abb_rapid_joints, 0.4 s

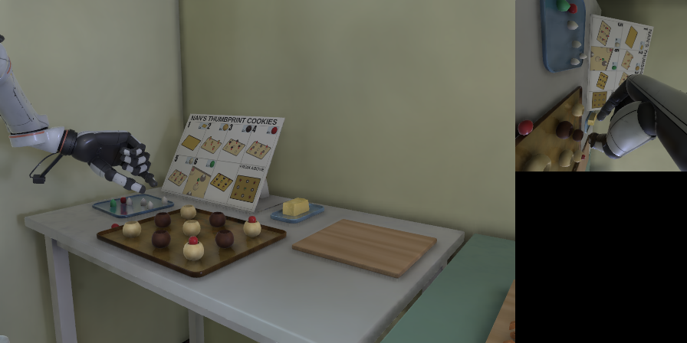R joints -50 20 100 -99 85 26, 598 256 112, 28 -79 -54, 96 28 8, 15, tips 21 40 177, 22 92 178, 9 62 106, -14 57 94, -30 55 85. Torso joints 320. Base. Camera -85 -568 343, 81 56 -19, 57 -82 -1
MoveAbsJ [-50.3,19.7,99.7,-98.7,84.9,25.5], vmax, fine, tool0;
g_MoveTo 15.3;
Set_thumb [21.4,40.1,176.7];
Set_index [21.7,91.5,178.1];
Set_middle [8.6,62.0,105.5];
Set_ring [-14.0,56.9,94.0];
Set_little [-30.1,55.1,84.9];
Set_torso [319.9];
Set_base [0.0,0.0,0.0];

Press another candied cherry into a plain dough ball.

MoveAbsJ [-53.5,27.6,85.6,-93.8,105.3,18.1], vmax, fine, tool0;
g_MoveTo 15.5;
Set_thumb [21.3,40.4,176.9];
Set_index [21.5,92.5,178.2];
Set_middle [8.5,61.7,105.3];
Set_ring [-14.0,56.9,94.1];
Set_little [-29.4,55.0,84.5];
Set_base [0.1,0.2,0.0];
